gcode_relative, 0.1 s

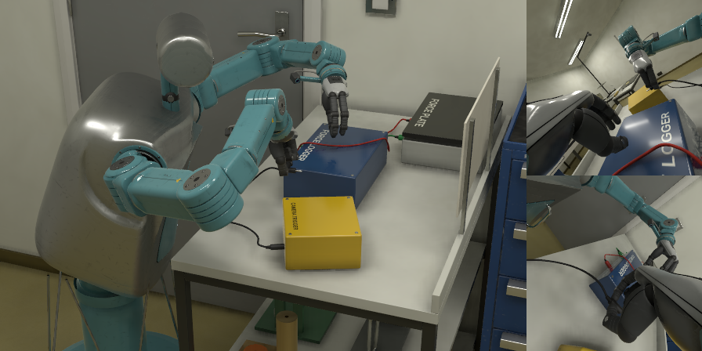R 461 -88 107, 18 -3 -98, 15 99 0, 1, tips 18 35 106, 20 56 108, 7 45 63. L 553 79 142, 8 -50 -86, -28 82 -50, 24, tips 15 -27 124, 21 -66 125, 4 -66 125. Base. Camera 635 -1797 929, -12 89 -43, 99 13 -2

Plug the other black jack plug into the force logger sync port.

T1 G91 G1 X-10.3 Y1.8 Z-1.9 A0.1 B0.4 C-0.4 S0.0
